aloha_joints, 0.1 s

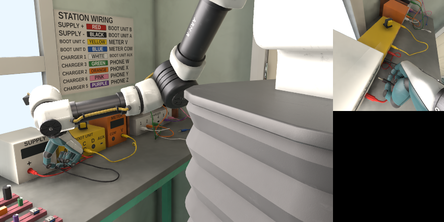R joints -5 40 87 18 -93 155, 308 -568 23, 37 -9 -92, -82 -50 -28, 0, tips 18 35 105, 19 56 108, 7 45 64, -10 43 57, -22 41 52. Torso joints 433. Base. Camera 323 219 361, -40 -89 -23, -91 41 0
[-0.091, 0.700, 1.517, 0.310, -1.629, 2.700, 0.00, 0.018, 0.035, 0.105, 0.019, 0.056, 0.108, 0.007, 0.045, 0.064, -0.010, 0.043, 0.057, -0.022, 0.041, 0.052, 0.433, 0.000, 0.000, 0.000]

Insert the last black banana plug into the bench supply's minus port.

[-0.074, 0.691, 1.488, 0.299, -1.619, 2.689, 0.00, 0.018, 0.038, 0.104, 0.019, 0.052, 0.107, 0.007, 0.045, 0.064, -0.010, 0.043, 0.057, -0.021, 0.041, 0.052, 0.433, 0.000, 0.000, 0.000]
